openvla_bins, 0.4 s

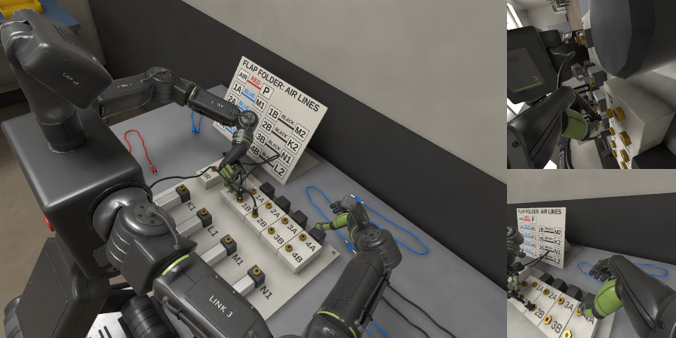R 193 123 834, -56 18 81, 64 -52 56, 60, tips 15 10 125, 21 84 125, 4 85 125, -12 85 122, -28 87 110. L -43 64 974, 38 90 -20, 89 -30 33, 1, tips 16 -36 124, 16 -57 125, 7 -45 63, -10 -43 56, -22 -42 51. Base. Camera 826, 6 -70 -71

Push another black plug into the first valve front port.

128 128 128 128 128 128 159 128 128 128 128 128 128 128 128 128 128 128 128 128 128 128 128 131 131 128 128 128 0 128 128 128 128 128 128 128 128 128 128 128 128 128 128 128 128 128 128
